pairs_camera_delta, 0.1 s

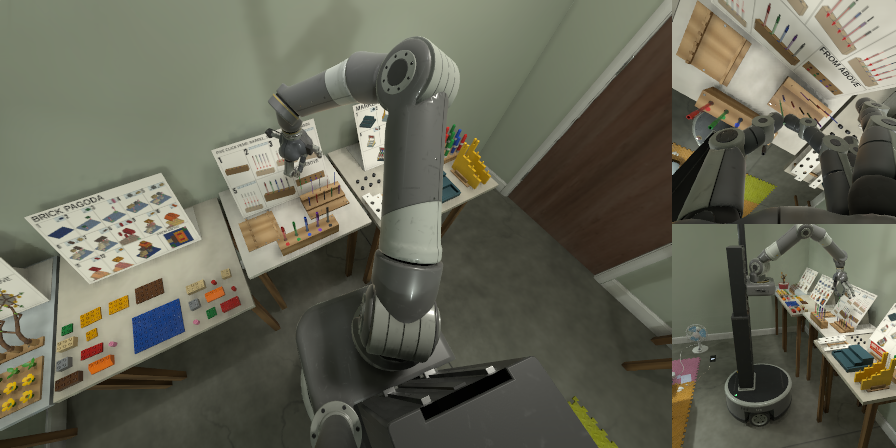R -137 -196 941, -3 44 90, 47 -78 40, 0, tips 0 -13 175, 30 101 174, 0 9 178, -30 101 173. Base. Head -20 58. Camera 1721, 0 -53 -85

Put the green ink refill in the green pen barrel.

position x=-2 y=+9 z=-25 rotation rx=-0.3 ry=+0.0 rz=+0.0 thumb thumb_x=+0 thumb_y=+4 thumb_z=-1 index index_x=+0 index_y=+0 index_z=+0 middle middle_x=+0 middle_y=-7 middle_z=-3 ring ring_x=+0 ring_y=+0 ring_z=+0 | base forward=+0 left=+0 turn_left=+0.0
